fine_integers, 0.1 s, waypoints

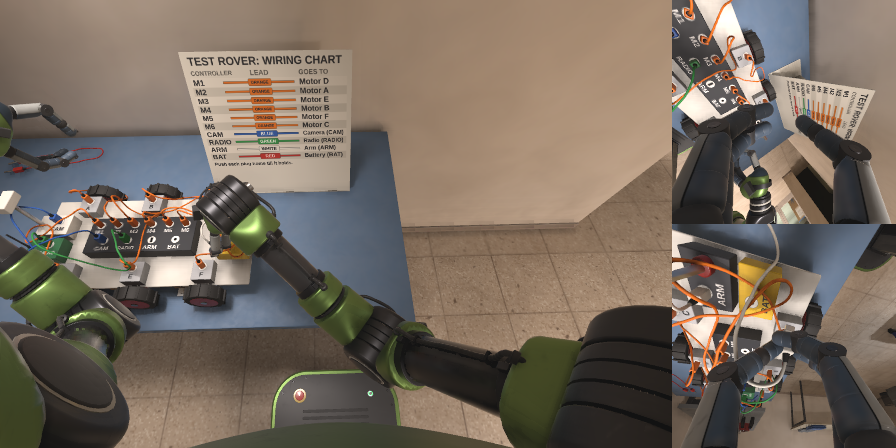R 432 257 1002, -10 31 -95, -94 -35 -1, 0, tips 0 -9 143, 12 -4 142, -12 16 147. L 548 496 1196, 50 -32 -81, 77 -26 58, 25, tips 0 21 146, 12 -20 147, -12 -21 146. Base. Head -1 60. Camera 100 1 1647, 50 -1 -87, -3 -100 0
43246,25697,100187,-23954,16661,3834,0,0,-914,14340,1152,-366,14150,-1151,1599,14672,54776,49558,119592,20965,14284,3197,2459,0,2149,14559,1151,-1990,14681,-1152,-2050,14628,0,0,0,-260,10473

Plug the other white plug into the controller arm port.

46595,36582,99753,-22536,14378,5200,0,0,1287,13140,1151,-1136,13717,-1152,-700,13672,54740,49541,119512,20918,14299,3099,2499,0,2160,14575,1151,-2054,14665,-1151,-2023,14592,-12,-54,-1,-294,10474
